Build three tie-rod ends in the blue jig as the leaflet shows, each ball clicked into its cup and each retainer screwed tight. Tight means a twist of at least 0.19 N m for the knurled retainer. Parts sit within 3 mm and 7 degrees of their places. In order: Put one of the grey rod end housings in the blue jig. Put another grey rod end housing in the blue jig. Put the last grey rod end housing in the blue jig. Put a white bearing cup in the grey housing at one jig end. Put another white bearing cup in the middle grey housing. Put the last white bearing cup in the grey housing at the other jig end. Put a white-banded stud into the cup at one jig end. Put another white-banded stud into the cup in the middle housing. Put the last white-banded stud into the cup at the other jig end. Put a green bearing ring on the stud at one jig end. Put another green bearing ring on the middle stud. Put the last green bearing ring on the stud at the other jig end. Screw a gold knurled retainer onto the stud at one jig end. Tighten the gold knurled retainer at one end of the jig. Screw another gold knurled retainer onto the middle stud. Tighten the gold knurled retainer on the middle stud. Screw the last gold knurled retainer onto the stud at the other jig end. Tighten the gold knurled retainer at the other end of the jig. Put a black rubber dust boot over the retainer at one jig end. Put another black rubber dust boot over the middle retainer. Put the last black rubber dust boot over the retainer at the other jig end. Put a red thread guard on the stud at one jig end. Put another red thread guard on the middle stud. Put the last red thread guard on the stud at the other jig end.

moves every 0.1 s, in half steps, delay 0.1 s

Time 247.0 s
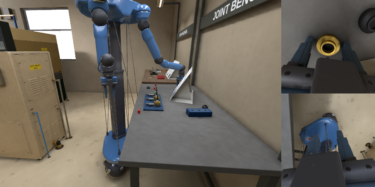C518 R452571447500600500406500466038e425532519 L621604628500600500564500423066e549521602

L498500499500502500460
L498500499500500500490
L500500500500500500490
L500500500500500500490
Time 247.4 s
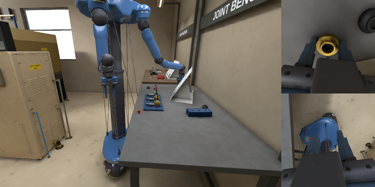C518 R452571447500600500406500466038e425532519 L621604628500600500564500423049e549521602

hold
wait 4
L500484500
L500462500
L494434498
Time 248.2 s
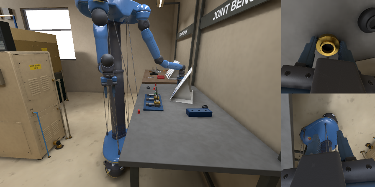C518 R452571447500600500406500466038e425532519 L621603628500600500564500423049e548521602

L482414497
L460414489499490502500
L436426481499478502500
L418446469500472500500
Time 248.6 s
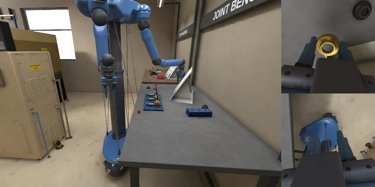C518 R452571447500600500406500466038e425532519 L616586627501600500566500425049e541525599

L412462457499470502500
L421474439499468502500
L430480423499470502500
L440484414499470502500
